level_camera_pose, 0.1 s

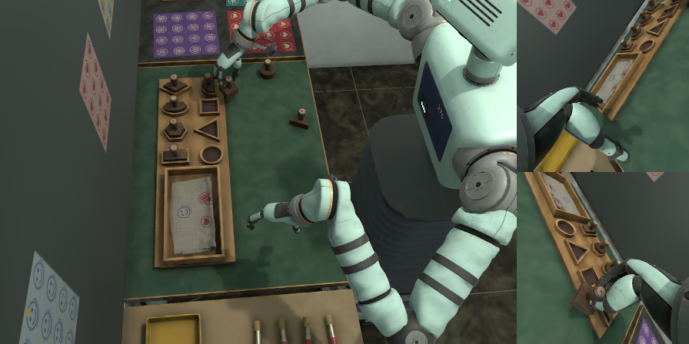R -54 1003 936, 0 100 0, -88 0 -48, 15, tips 13 24 105, 18 53 105, 4 51 105. L 66 958 458, 0 100 -1, 99 0 -17, 81, tips 13 10 103, 18 -89 104, 3 -90 106. Base. Camera 1095, 3 85 53, 100 -3 0
R487751484500600500412500452015t500500500i500500500m500500500 L517740365500600499599500483081t500500500i500500500m500500500 B500500500

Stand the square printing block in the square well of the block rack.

R485751483500600500407500463000t503519494i499487496m500494497 Lt500500501
